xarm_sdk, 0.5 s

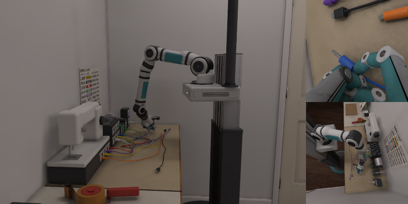R 363 -381 29, -38 -55 -74, 83 16 -54, 24, tips 0 25 112, 7 -4 130, -16 -19 80, -6 7 131, -27 -8 147. Base. Camera 384 1657 561, -1 -99 -15, -100 1 0
arm.set_servo_cartesian([362.6, -381.2, 29.1, -144.0, 23.1, 116.8])
arm.set_gripper_position(127)
arm.move_thumb(0.0, 25.1, 111.9)
arm.move_index(7.3, -3.7, 130.0)
arm.move_middle(-16.5, -19.0, 80.3)
arm.move_ring(-6.5, 6.5, 130.6)
arm.move_little(-27.0, -8.4, 147.0)
base.move(0.0, 0.0, 0.0)

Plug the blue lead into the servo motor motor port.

arm.set_servo_cartesian([370.3, -375.2, 56.1, -144.9, 22.7, 129.8])
arm.set_gripper_position(47)
arm.move_thumb(0.0, 28.3, 106.7)
arm.move_index(1.2, -0.1, 124.0)
arm.move_middle(-12.5, -17.0, 93.3)
arm.move_ring(-0.4, 1.5, 124.8)
arm.move_little(-26.9, -8.4, 147.0)
base.move(0.2, -0.1, 0.0)
